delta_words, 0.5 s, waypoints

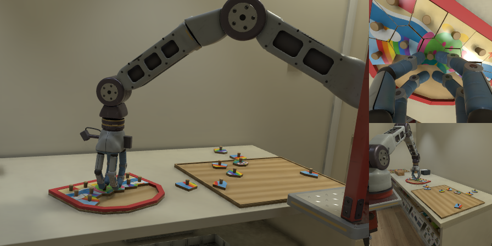R -159 441 1265, 2 100 0, 23 0 97, 15, tips 18 -16 147, 18 15 146, -18 10 146, -18 -9 146. Camera 478, 2 20 98, 100 -9 0

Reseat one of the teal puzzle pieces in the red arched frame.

R left 15 up 28 near 19 tipnear 3 cw 27 tipleft 2 open 13t500494500i500507500m500512501r500488501
